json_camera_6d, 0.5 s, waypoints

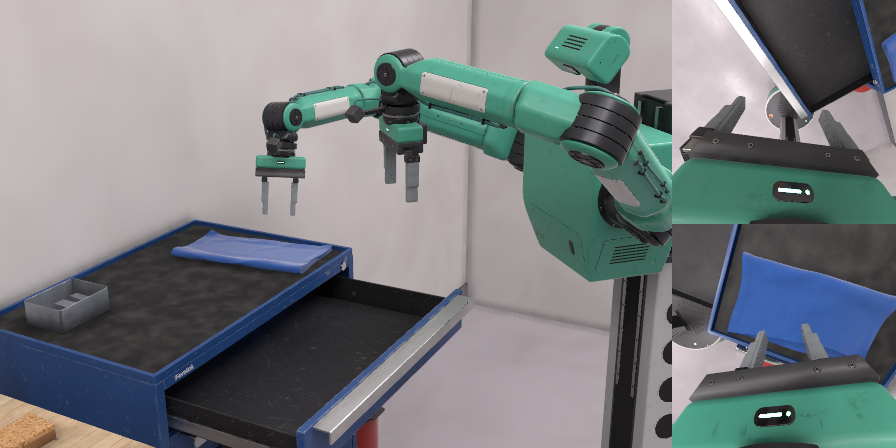R -129 -32 2048, -4 100 5, -100 -4 -4, 51. L 117 -69 1638, 3 94 33, -25 -31 92, 110. Camera 1702, -3 -94 -33
{"right": {"position": [-0.129, -0.032, 2.048], "rotation": [0.042, 0.052, -0.998, -0.998, -0.041, -0.044], "gripper": 0.051}, "left": {"position": [0.117, -0.069, 1.638], "rotation": [-0.967, 0.108, -0.229, -0.252, -0.312, 0.916], "gripper": 0.110}}

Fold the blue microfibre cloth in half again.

{"right": {"position": [-0.246, -0.046, 2.087], "rotation": [-0.253, -0.121, -0.960, -0.963, -0.060, 0.261], "gripper": 0.055}, "left": {"position": [0.117, -0.069, 1.638], "rotation": [-0.967, 0.108, -0.229, -0.252, -0.312, 0.916], "gripper": 0.110}}
